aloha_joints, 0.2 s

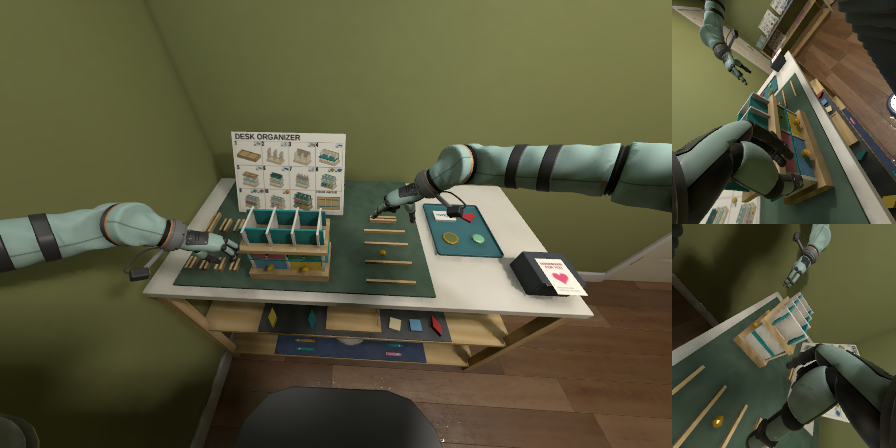R joints 95 60 -99 92 -62 42 113, 529 -128 1023, 16 -1 -99, 11 99 1, 61, tips 12 -11 103, 13 89 104, 5 36 63. L joints 61 93 -77 116 -71 36 112, 417 290 978, 17 0 -99, -30 95 -5, 20, tips 12 -23 105, 18 -56 105, 4 -56 105. Torso joints 304. Base. Camera 111 4 1434, 69 3 -72, 4 -100 0
[1.065, 1.620, -1.339, 2.024, -1.236, 0.624, 1.958, 0.25, 0.012, -0.023, 0.105, 0.018, -0.056, 0.105, 0.004, -0.056, 0.105, 1.660, 1.042, -1.728, 1.598, -1.080, 0.730, 1.966, 0.76, 0.012, -0.011, 0.103, 0.013, 0.089, 0.104, 0.005, 0.036, 0.063, 0.304, 0.000, 0.000, 0.000]

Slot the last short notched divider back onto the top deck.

[1.065, 1.620, -1.339, 2.024, -1.236, 0.624, 1.958, 0.25, 0.012, -0.024, 0.105, 0.019, -0.055, 0.105, 0.004, -0.056, 0.105, 1.660, 1.042, -1.730, 1.602, -1.085, 0.719, 1.972, 0.75, 0.013, -0.011, 0.103, 0.012, 0.089, 0.104, 0.005, 0.037, 0.062, 0.304, 0.000, 0.000, 0.000]
